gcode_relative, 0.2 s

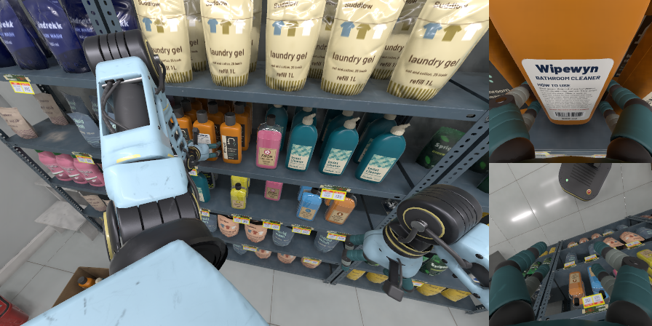R 403 42 1160, 1 -1 -100, -41 91 -1, 64, tips 19 -40 131, 19 40 131, -19 40 131, -19 -40 131. L 315 682 1129, 64 64 -42, 70 -71 -1, 89, tips 19 53 131, 19 -52 131, -19 -53 131, -19 52 131. Camera 100 72 1607, 41 61 -68, 83 -56 0

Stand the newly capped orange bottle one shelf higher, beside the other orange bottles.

T1 G91 G1 X0.0 Y0.0 Z0.0 A0.0 B0.0 C0.0 S64.1
T2 G91 G1 X-7.1 Y-7.7 Z1.7 A0.0 B0.0 C0.0 S88.4
